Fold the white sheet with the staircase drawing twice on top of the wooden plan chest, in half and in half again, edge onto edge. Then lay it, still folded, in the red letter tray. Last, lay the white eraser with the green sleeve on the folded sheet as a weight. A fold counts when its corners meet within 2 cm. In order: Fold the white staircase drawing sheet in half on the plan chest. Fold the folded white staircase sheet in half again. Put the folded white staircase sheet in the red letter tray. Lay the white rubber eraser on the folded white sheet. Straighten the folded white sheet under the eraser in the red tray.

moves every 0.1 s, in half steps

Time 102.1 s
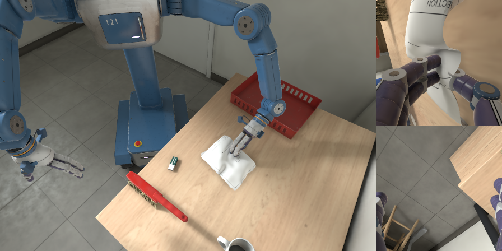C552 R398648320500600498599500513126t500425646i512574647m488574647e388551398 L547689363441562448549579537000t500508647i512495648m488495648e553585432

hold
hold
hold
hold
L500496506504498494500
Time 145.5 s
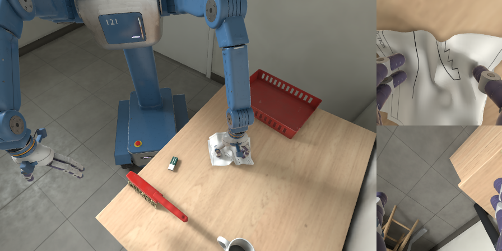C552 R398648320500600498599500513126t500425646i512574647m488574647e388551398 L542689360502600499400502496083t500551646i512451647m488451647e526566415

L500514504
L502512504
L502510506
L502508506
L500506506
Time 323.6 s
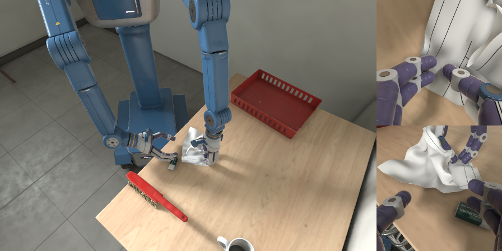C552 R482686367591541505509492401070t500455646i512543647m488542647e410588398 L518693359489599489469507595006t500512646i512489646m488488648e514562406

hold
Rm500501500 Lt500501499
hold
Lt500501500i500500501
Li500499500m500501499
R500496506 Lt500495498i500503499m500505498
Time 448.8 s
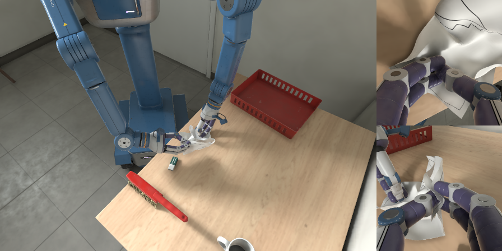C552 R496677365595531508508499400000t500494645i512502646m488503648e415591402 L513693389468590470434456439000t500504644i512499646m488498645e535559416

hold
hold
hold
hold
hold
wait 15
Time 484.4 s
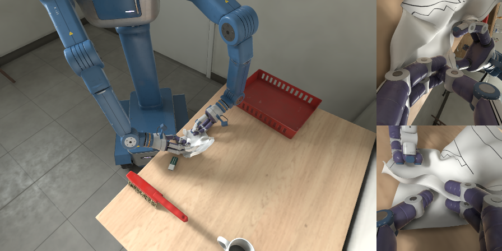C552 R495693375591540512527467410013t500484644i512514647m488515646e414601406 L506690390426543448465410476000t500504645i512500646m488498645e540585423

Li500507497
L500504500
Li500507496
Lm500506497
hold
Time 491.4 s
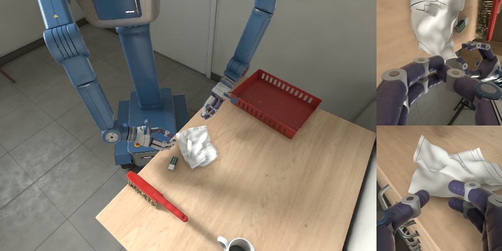C552 R480683376589543513522484404022t500480645i512519647m488519646e412582398 L517672399444565448452424457000t500505644i512498646m488497646e565557454

R530516520484484490500
R534512517488488492500
R534510513492492496500
R534508511494496498500
R532508511494496498500
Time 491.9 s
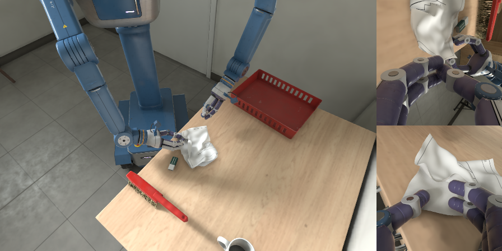C552 R489688378590540518531473409022t500480645i512519647m488519646e414592402 L517672399444565448452424457000t500505644i512497646m488497646e565557454

R524510512494496498500
R514512512
R504504510
hold
R498492510
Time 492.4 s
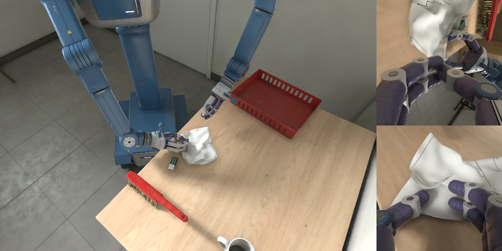C552 R493692378590540519532471410022t500480645i512519647m488519646e414599405 L517672399444565448452424457000t500505644i512497646m488497646e565557454

hold
hold
hold
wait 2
R496494510
hold
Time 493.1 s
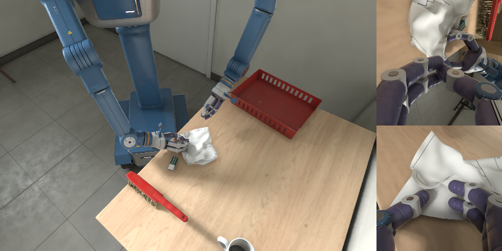C552 R493693379590540519532471410022t500480645i512519647m488519646e414600405 L517672399444565448452424457000t500505644i512497646m488497646e565557454

R496494510
hold
R496494510
hold
R496494508498500500500
Rt500499501
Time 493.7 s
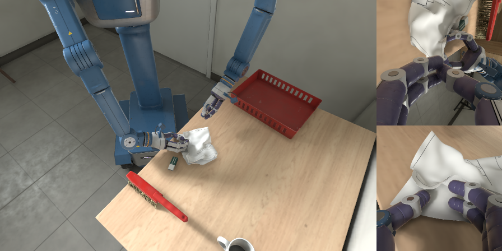C552 R493693379590540519532471410021t500480645i512519647m488519646e414601406 L517672399444565448452424457000t500505644i512497646m488497646e565557454

hold
hold
R498496510 L516498492504510496500
L530500480506522490500
L536500471508528488500
Rt500498501 L534500473510528488500
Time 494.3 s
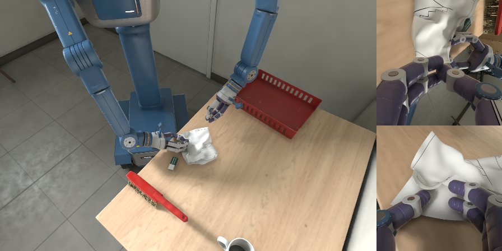C552 R493693379590540519532471410021t500481645i512519647m488519646e414601406 L522672394441570460441429462000t500505644i512497646m488497646e562554448

L532502477510526490500
L530502480508522490500
L520500490504514494500t500500499
Rt500497501
L504496504
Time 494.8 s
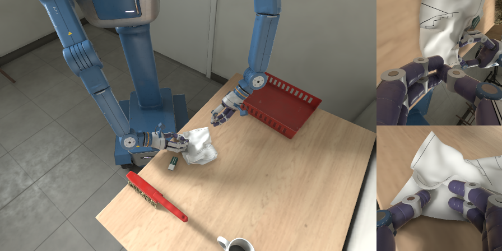C552 R493693379590540519532471410021t500481645i512519647m488519646e414601406 L526673390440575471433433468000t500505644i512497646m488497646e557553439

hold
L502500502502500498500t500499500
L494512498506504488500
Rt500497501 L486524494508508480500
L484532492510510478500
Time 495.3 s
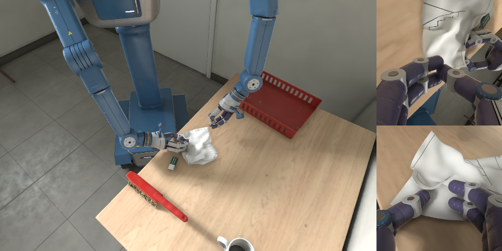C552 R493693379590540519532471410021t500480645i512519647m488519646e414601406 L524677389446581477425441469000t500505644i512497646m488497646e553552434

L486534494508508480500
L490538498506506484500
L496540500504506490500
Rt500496501 L500542502
L500538502500502498500t500497499i500504499m500502499
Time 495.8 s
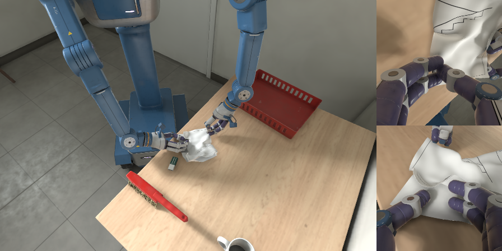C552 R493693379590540519532471410022t500480645i512519647m488519646e414601406 L522688388453587484418450471000t500505644i512497646m488497646e543557423

L498534504t500493497i500507497m500505498
L498526504t500491496i500509497m500507497
L500514502
hold
hold
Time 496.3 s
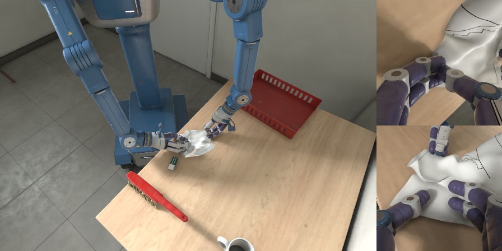C552 R493693379590540519532471410022t500480645i512519647m488519646e414601406 L522692388454587484418451471000t500504644i512500646m488499645e540562420

Lt500491497i500508497m500506498
hold
Lt500491496
L502502502
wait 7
Rt500496502
hold
hold
R498496510
hold
hold
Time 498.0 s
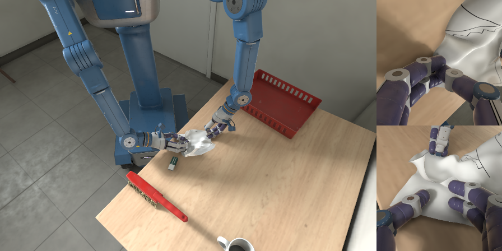C552 R493693378590540519532471410022t500480646i512519647m488519646e414601406 L522693388454587483418451471000t500504645i512500646m488498646e540562420

Rt500496501
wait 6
Rt500496501
hold
Rt500496500
hold
hold
R494492510502502500500t500496501
R492488510506504502500
R484484508508504502500
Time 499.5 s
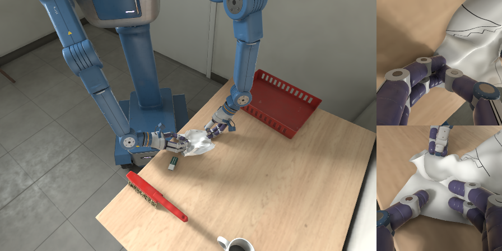C552 R493693378590540518531473409024t500478645i512519647m488519646e414599405 L522693388454587484418451471000t500504645i512500646m488498646e541562420

R474480504510504502500t500498501
R460474501516508504500t500502500 L500500504
R452468497522514504500t500504500
R460464495522514504500
R470464494520512502500
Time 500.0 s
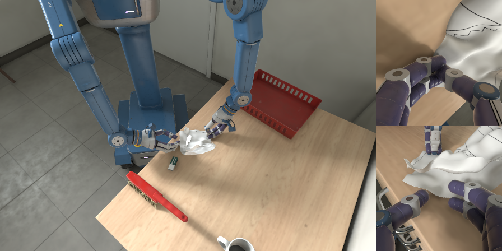C552 R483687376590541516522489403022t500479646i512519647m488519646e412589399 L522693388454587484418451471000t500504645i512500646m488498646e540563420

R476464492518512502500
R476464490518512502500
R480466488516512502500
R484468484516512502500
R488468482518512502500
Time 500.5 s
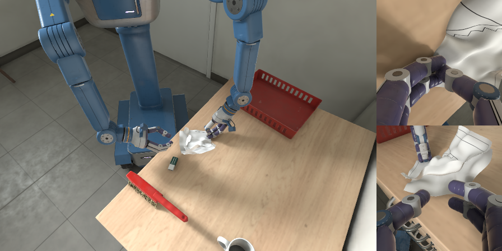C552 R478680372591541512512503401022t500480646i512519647m488519646e410579396 L522693388454587484418451471000t500504645i512500646m488498646e540563420

R488468482516510502500
R492478490510506500500
hold
R500496504
hold
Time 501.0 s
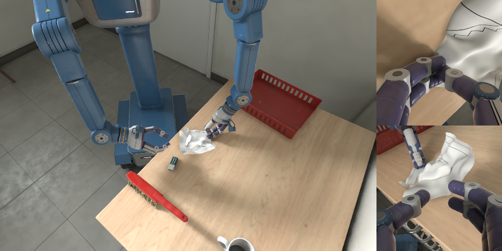C552 R476675368591540510506513401022t500480646i512519647m488519646e409576395 L522693388454587484418451471000t500504645i512500646m488498646e540563420

hold
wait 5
L502482508496488510500t500493497i500505497m500505498
L504466512492476520500t500506500i500492500m500492500
L504460516492472526500t500523501i500482500m500476501
L502460518492472526500t500528501i500470500m500471501
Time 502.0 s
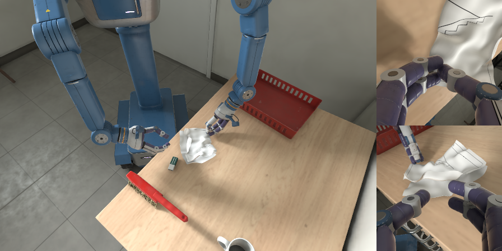C552 R476675368591540511506513401022t500480646i512519647m488519646e409576395 L522687389446580473429440462001t500511645i512493646m488491646e547561426

L500466516496472524500t500524501i500474501m500475501
L496472516500470522500t500513500i500482500
L494482514506470520500
L494486512510468518500
L494488512512470518500
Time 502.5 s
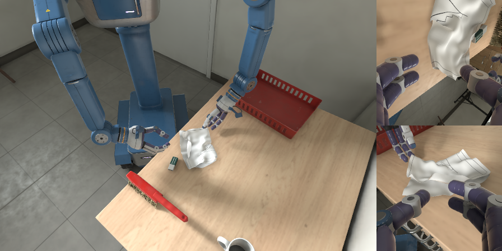C552 R476675368591540510506513401022t500480646i512519647m488519646e409576395 L521681392441570459455430445051t500535646i512467647m488466647e554560435

L494488512514470518500
L492488514514468518500
L490488514512468518500
L490490514512470518500
L490490514514470518500
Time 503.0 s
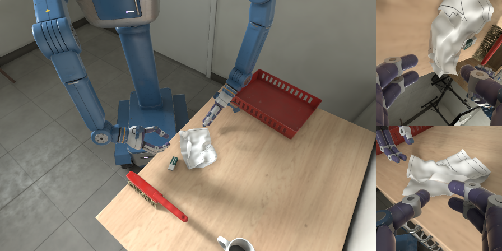C552 R476675368591540510506513401022t500480646i512519647m488519646e409576395 L518678394443565451485433428051t500535646i512466647m488466647e557560439

L490490514514468518500
L490490514512468518500
L490490514512470518500
L490490514512470518500
L490490514512470518500
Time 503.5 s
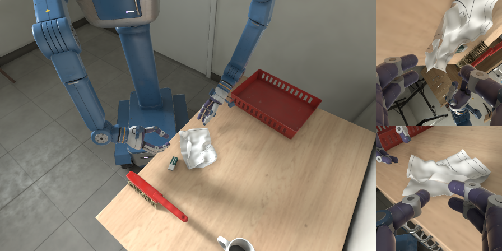C552 R476675368591540510506513401022t500480646i512519647m488519646e409576395 L516677396447563443515441420051t500535646i512466647m488466647e560560442

L490490514514470518500
L490492512514470518500
L492494512512470518500
L492494512512470520500
L492494512514470522500
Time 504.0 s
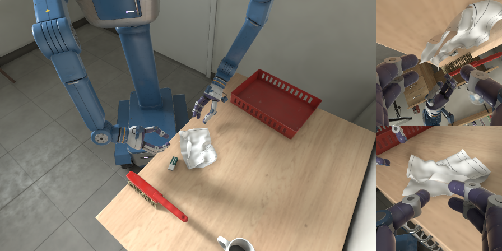C552 R476675368591540510506513401022t500480646i512519647m488519646e409576395 L512675398454561436550458424051t500535646i512466647m488466647e560561444

L494496510514472522500
L494496510512472524500
L494496510512474524500
L494496510514474522500
L492496510514472522500
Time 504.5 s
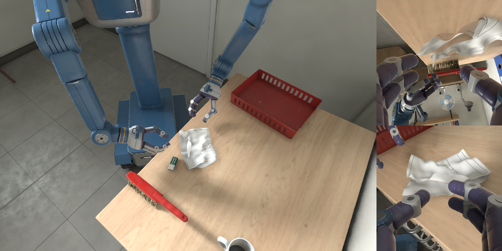C552 R476675368591540510506513401022t500480646i512519647m488519646e409576395 L511675400458560432575481436051t500535646i512466647m488466647e559562442

L492496510512472522500
L492498508512472524500
L494498508512474522500
L494498510514472522500
L494496510514472522500
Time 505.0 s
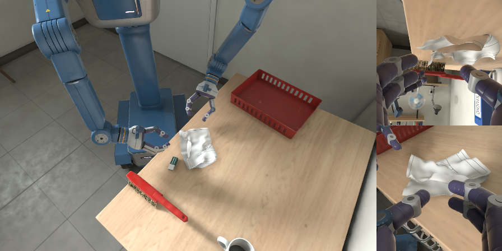C552 R476675368591540510506513401022t500480646i512519647m488519646e409576395 L508675401463560429590505457051t500535646i512466647m488466647e557564438

L492496510512472524500
L492498508512472522500
L492500508512472522500
L494500508512472522500
L494500508512474522500
